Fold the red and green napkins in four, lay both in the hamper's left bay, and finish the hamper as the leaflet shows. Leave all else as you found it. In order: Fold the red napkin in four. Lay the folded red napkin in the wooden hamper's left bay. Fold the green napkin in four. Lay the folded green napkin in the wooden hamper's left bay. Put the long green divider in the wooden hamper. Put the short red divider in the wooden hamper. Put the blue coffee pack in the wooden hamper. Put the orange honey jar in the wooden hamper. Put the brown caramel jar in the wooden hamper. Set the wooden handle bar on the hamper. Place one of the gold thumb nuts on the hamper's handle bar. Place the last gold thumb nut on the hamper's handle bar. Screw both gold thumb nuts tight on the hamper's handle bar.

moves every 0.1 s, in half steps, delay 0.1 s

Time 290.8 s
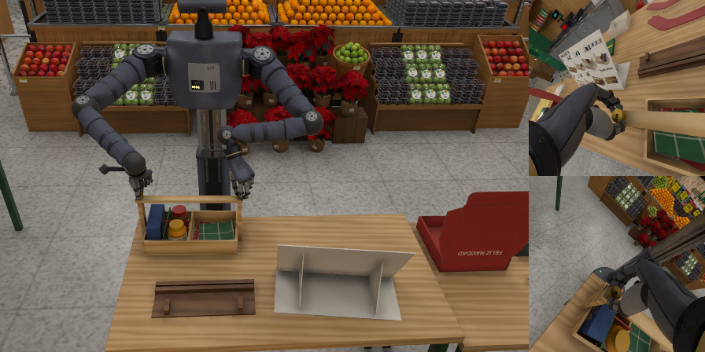C534 R386749593500600500482500598020t515528624i524562625m506564625r490540565l479539559e342678620 L478749596500600500443500582019t516469624i524436625m506435625r490460564l479461558e542692632

R501500501500522500500t504536484i497482494m499482492r500500497 L501498499500522500500t504461480m500521490r500500497l501499497
R503500503500564500500t503534485i497483494r500500497l501501497 L501500499500562500500t504462482i497517494e548462520
R503500503500594500500t503532487i497484495m500483493 L503500500500594500500t503464483i498516494m501519491r500500497l500500498
R503502503500604500500t502529489i498486495m500485494r500500497l500500498e445504541 L503500500501604501500t501467485i499513495m500517493r500500497l500500498
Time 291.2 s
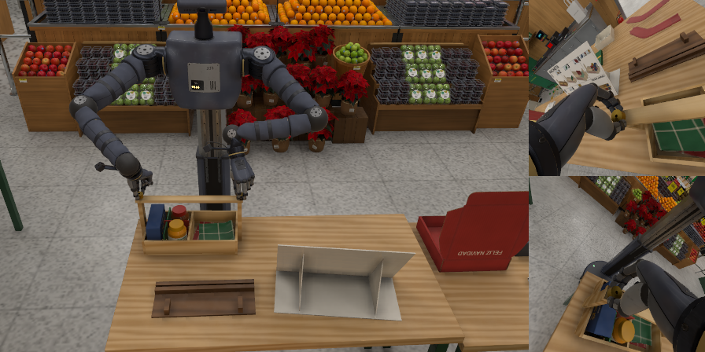C534 R386749593500600500512500599018t516529624i524561625m505563625r490540561l479540556e339679622 L477749596501600500470500595018t517469624i523438624m506435624r491460561l480460555e546688634

R503502500500604500500t501526490i498488496m500488495r500500497l500500498 L501500499501606501500t500470487i499511496m499515494l500500498e567438546
R501502499500604497500t501522493i498491497m500489496l500500498 L501500499499606501500t500473489i499509497m499513495r499499497l500499498
R499502499500598497500t500519494i498493497m500491496r500501498l500501498 L501500499499600501500t499475491i498508498
R499502499499586499500t500517495i499493498m500492497r500501498l500501498 L500500497501588501500t499477491i498507498l500499499e517438503
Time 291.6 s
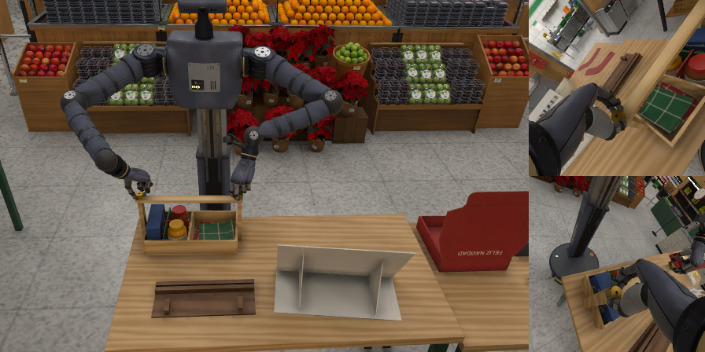C534 R386749593500600500578500563019t515528624i524561625m505564625r490540559l479540553e327679632 L478749597501600500544499590018t517469624i524438624m506435625r490460558l479460552e560676643

R500502497500576500500t501515496i499494498 L500500497501580501500t499478492m500512495r500499499l500499499
R500502497500564500500t502518495i499493498m500490497r500501499l500501499 L499500496500566503500i499507498
R499502499499552499500t502520494i498491497m500489496l500501499e473486533 L499500496500552503500t499477492r500498499l500499499
R497500497499544499500t501521493r499502499 L499500496500544500500t499475491i499508497m500513495
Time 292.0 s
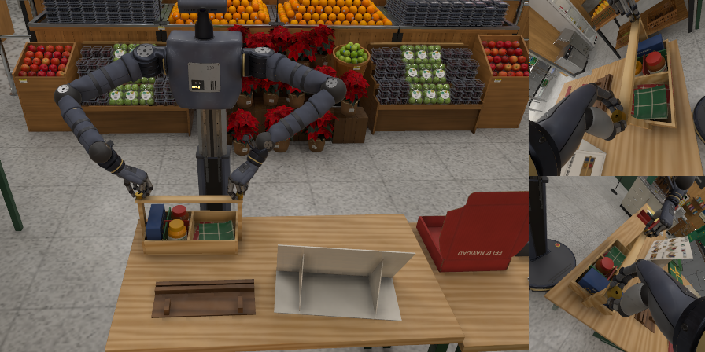C534 R386749593500600500599500515019t515528624i524562625m505564625r490541557l478541551e317678643 L478749597501600500584499554019t516470624i524438625m506435625r490459557l478459551e561663641

R499502496500540500500t501520493 L500500494500542500500e487478482
R499502496500540500500 L499500496500540500500
R497502497500548500500 L499500496500548500500t499474490e506546508
R497502497500558500500 L499500496501558501500t499473489i498509497m499514494e501564507
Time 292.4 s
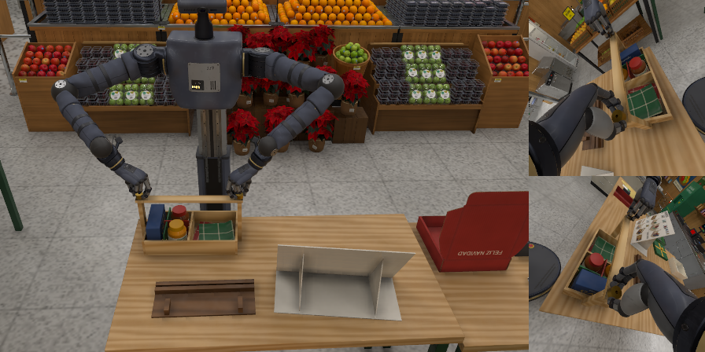C534 R386749593500600500599500484019t515529624i524562625m506564626r490542556l478542551e313676649 L478749597501600500596499526019t516470624i524438624m507435625r490457556l478458551e558658637

R497502497499562501500t501520493m500488495 L497500497501564501500
R497502497500564500500t501521493i498490497 L497500497500566503500t499472489
R496502499500566500500e493514524 L496498496501568501500t499472489i498510497m500515494
R496502499500566500500e496536530 L494498497500568500500
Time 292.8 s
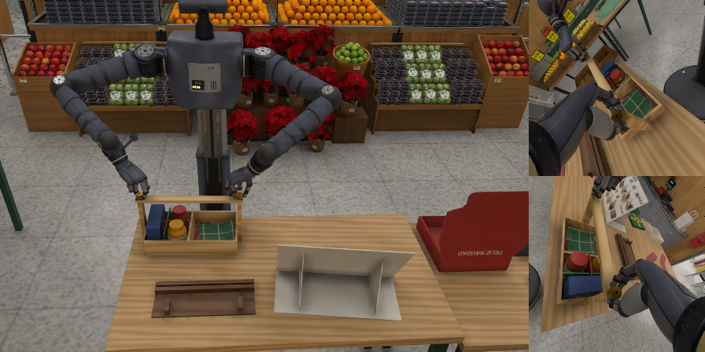C534 R387749593500600500581500442019t515529624i524562625m506564625r490542556l478542551e310673654 L479749597500600500598500480018t516470624i523438624m506435625r490457556l478458551e556669636

R496504499501570501500e503554528 L494500497500570500500
R497502500501580501500e513568521 L494500500500580500500i499509497
R496502499500592500500 L493500501500592500500t499473489m499514494
R494502500500600500500t502519494i498491497 L492500500501600499500
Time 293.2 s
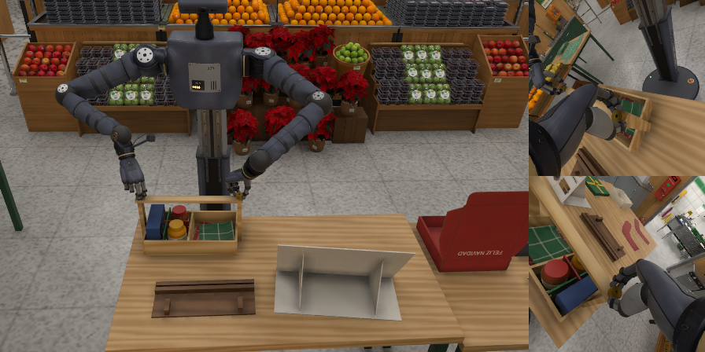C534 R387749593500600500539500408019t514529624i524562625m506565626r490542556l478542551e310684660 L479749596500600499573499432018t516470624i524438624m507435625r490457556l478458551e547671628

R494502500500604500500 L492500500501604499500t498474490i498507498e420496450
R494502500500606500500 L493500501501606499500
R496502501501600501500 L492498503501600499500
R496502501500562503500 L492498503501564499500
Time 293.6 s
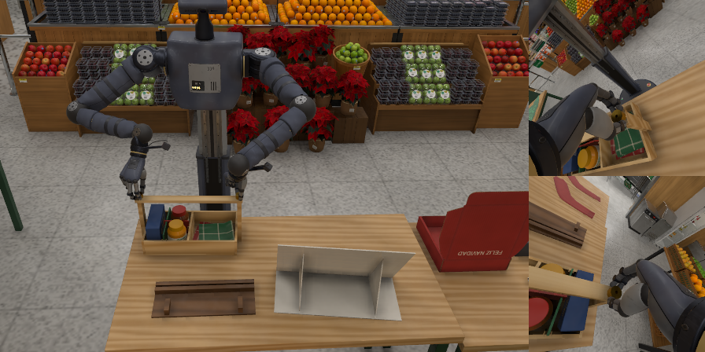C534 R386749593501600500465500406019t516529624i524562625m506564625r490542556l478542551e320699655 L479749596500600499507499400018t516470624i523437625m506435625r490457556l478458551e532671618

R497500503500522503500 Li499508497
R500500503501504501500t501521493i498491497 L494498503500506500500
hold
hold
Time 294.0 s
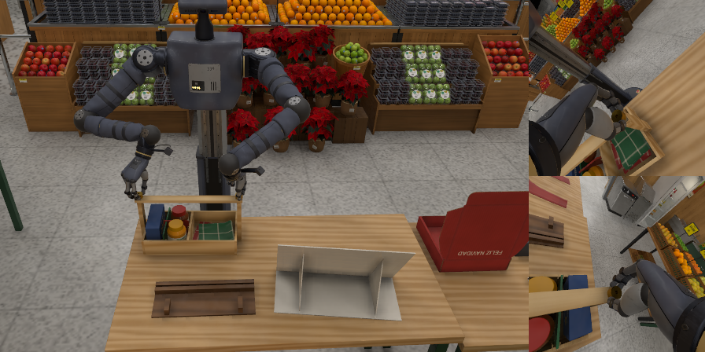C534 R386749592500600500447500415019t515529624i524561625m506564625r490542556l478542551e327705651 L479749596500600500487500401018t516470624i524437624m506435625r490457556l478458551e527671616

R497500503t501516496i498493498m500491497 Lt498480493i499506498m500511495
R497500503500492500500t500505499i499498499m500497499 L494496503500492500500t499493499i500502500m500504499e499496499
R497500503500456500500t500499500i500501500m500501500 L494496503500456500500t500501500i500499500m500499500e521500510
R497500503500416500500t500498500i500502500m500502500 L494498503500418500500t500502500i500498500m500498500
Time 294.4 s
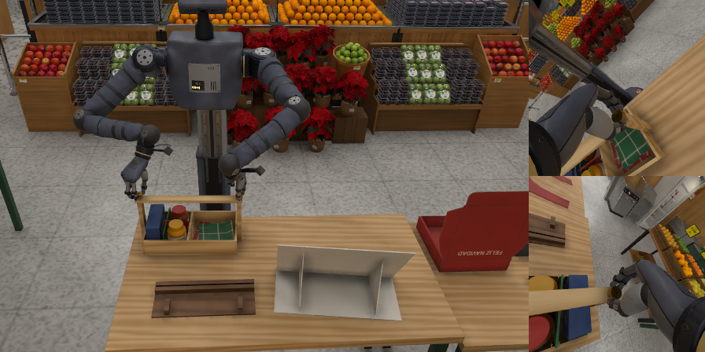C534 R386749592500600500452500412020t515528624i524562625m506565626r490542556l478542551e327705651 L478749596501600500493500400020t516470624i524437625m506434625r490457556l478458551e527671616

R499500504500398500500t499497500i500503500m500504500 L494498503499400501500t500503500i499497500m500497500e568508536
R500500503501394499500t499497500i500504500m500504500 L497498503499396501500t500504500i499497500m500496500
R501500501501396499500t499493500i500511500m500508500r500500503l500498504 L501500501500398503500t499509499i500491500m500494500r500500503l500502504e578494549
R501498501500400497500i500511500r500499504l500499503e466420503 L503500500500404503500t499509499m500495500r500501504l500501503
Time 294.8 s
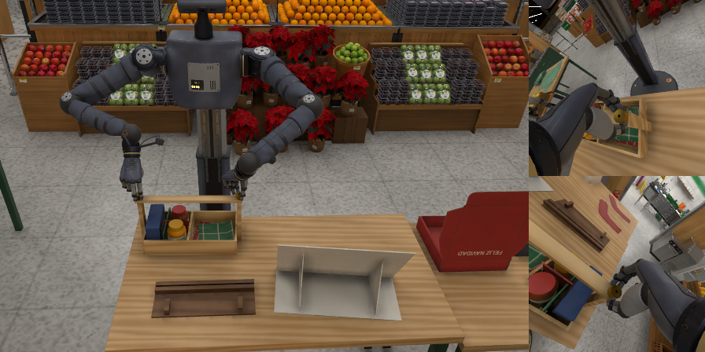C534 R386749593499600501523501403028t515525624i524567625m506569626r490542556l478542551e314691659 L477749596501600500561499421029t516475625i523433625m506430625r490457556l478458551e540672623

R500496500500414497500i500507500r500498507l501498506e479422485 L503498500500416500500t499506500r500502507l501502506
R497496497497428497500i500502500r500499504l501500503e491436477 L501500501500428500500t500501500l500500503
R497498497500434497500i500499500r500500504l500500503e500456475 L500502503499434501500t500499501r500500503l500500503
R497498497500436497500r500500502l500500502 L501500501499436501500r500500502l500500502
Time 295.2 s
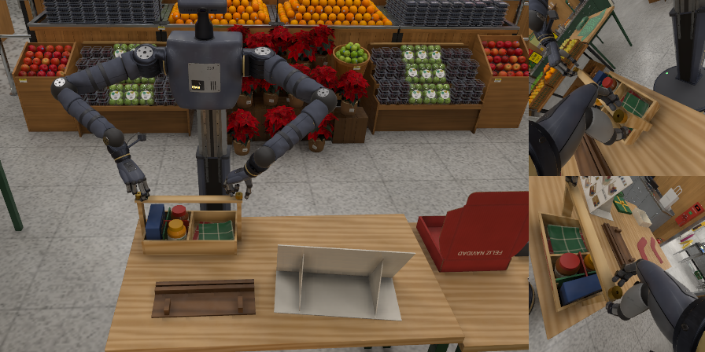C534 R386749593499600500574501433041t515519624i524576625m506574626r490541562l479540557e309677657 L478749596501600500595499469041t515482624i524425625m506426625r490459563l478460556e552670632

R499498499500436497500i500499500r500500502 L501500501499436501500r500500502
R500500500500436500500r500500502 L500500500500436500500i500500501e523468520
R503496500499436499500r500500502l501500501e518504467 L500500500500438500500r500500502l501500501
R501498499499440499500 L500498500500442500500r500501501e511476511
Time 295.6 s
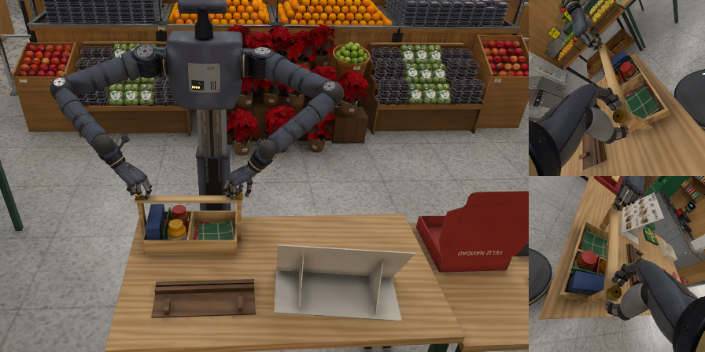C534 R386749593499600500597501474040t515519624i524575625m506574626r490541565l478540558e311674652 L478749596501600500599499516040t515481625i524425625m506426625r490459565l478460558e559666638

R500498497500446500500r500499501 L499498501501446501500
R500500500500450500500l500499501 L499502501501448501500l500501501e513518518
R500500500500448500500 L500500500500448500500
R500500500500440500500 L501500501499440499500
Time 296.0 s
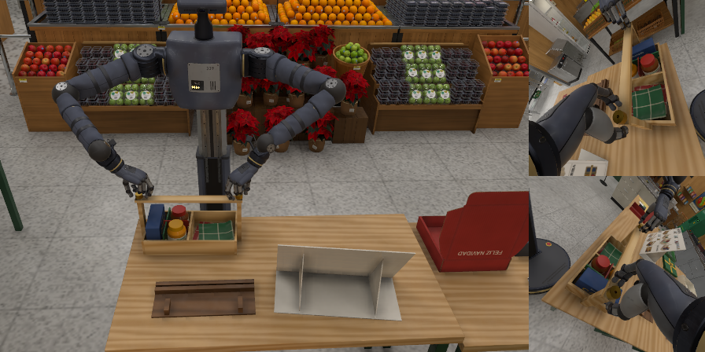C534 R386749593500600500599500514040t515519624i524575625m506574626r490540566l479539559e315676645 L478749596500600501585499553040t515481625i524425626m506426625r490460566l479461559e561664641

R501500499500432500500 L500500500499432499500
R501500499500426500500 L501500499499424501500
R500500500501414501500e553504443 L500500497499412501500
R500500500500402503500 L499500499499400499500
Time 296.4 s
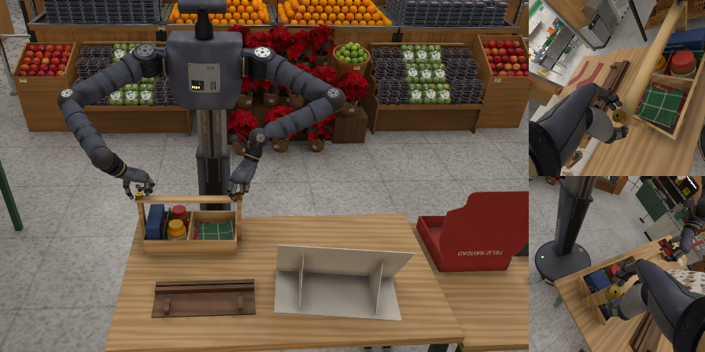C534 R386749593501600500579499561040t515519624i524575625m506574626r490540566l478539560e323679636 L478749597500600501547500588040t515481625i524425626m506426625r490460566l479461560e562675645

R499500499499396501500e565494440 L499500499499396499500e443556455
R500502500500396500500 L499500499499396499500
R500500500500396503500 L499500499500394497500
R500500500500408503500e548490466 L499502501501406499500e423552458
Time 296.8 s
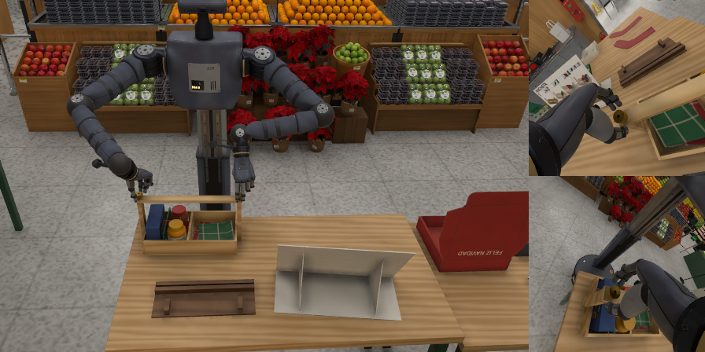C534 R386749593501600500515500599040t515519624i524575625m506574626r490540566l479539560e336678624 L478749596499600500474500596040t515481625i524425626m506426625r490460566l479461560e552687638

R500500500500446503500 L497500503501446499500
R500500500499482501500 L499500501
hold
hold
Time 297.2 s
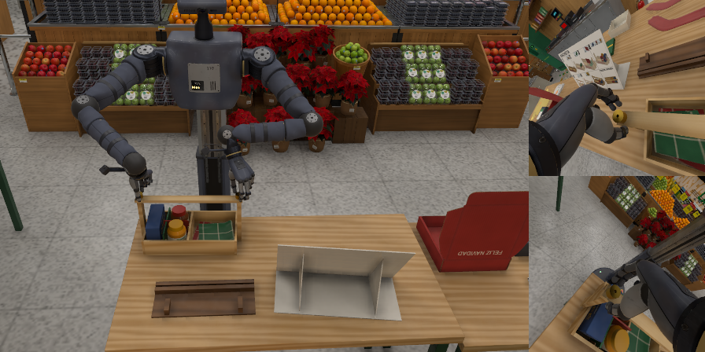C534 R386749593500600500481500598040t515519624i524575625m506574626r490540566l479539560e342677620 L478749596500600500443500582040t515481625i524425626m506426625r490460566l479461560e542694633

Rt500506500i500494500m500494500 Lt500493500i500507500m500506500
Rt500512500i500488500m500487500 L500500500t500487500i500513500m500512500
R499500501i500488500 Lt500496499i499503499m500501499
Rt501506499i499496499m500497499r500500499l500500499 Lt501484496i499508498m500507498r500499498l500500498
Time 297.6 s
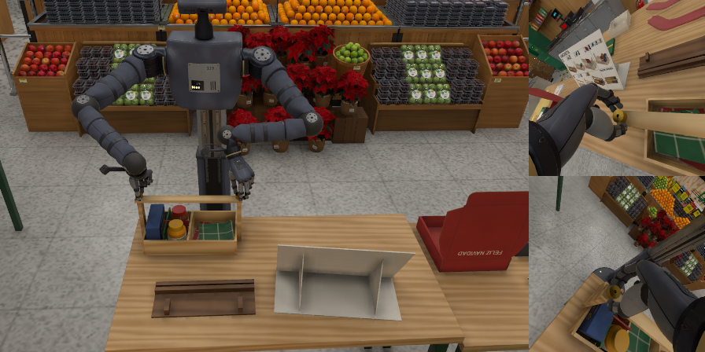C534 R386749593500600500481500598025t515526624i524567626m506566626r490540566l479539560e342677620 L478749596500600500443500582025t515473625i524434626m506433626r490460566l479461560e542693633

Rt502520493i498491496m500492495r500500497l501501498 Lt503471489i498514495m499513494r500500497l501500497
Rt505535485i497484494m500485492l501500497 Lt505459480i497522492m499521491
Rt505540481i497481493m499482491r500500497l501501497 Lt505460480i497521492m499519492r500500497l501499497
Rt506539481r500500497 L503500500m499519492r500500497
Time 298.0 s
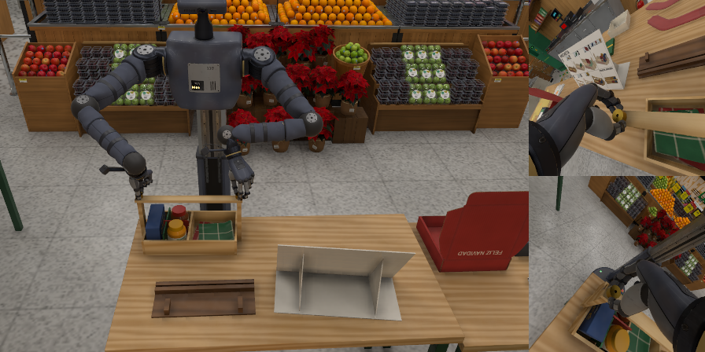C534 R386749593500600500481500598019t514529624i523564625m506564624r490540564l479539557e342677620 L477749596500600500443500582019t516470624i524436625m506435624r490460563l479461557e542694633

R499500501500512500500t506539481i497479493m499482492r500500497l501500498 L504500501500512500500l500500498
R500500503500550500500t506538482i498480493m501483493r500500497l500500498 L504500501500550500500t504462481i497518493m500518492r500500497l500500498
R500500503500588500500t506535484i498480493m501484493r500500497l500500498 L506502500500586500500t503465484i497517494m501517493l500500498e570448535
R500500503500604500500t506533486i499483494m500486494l500500498 L504502499500602500500t501468486i497515495m501515494r500499497l500499498
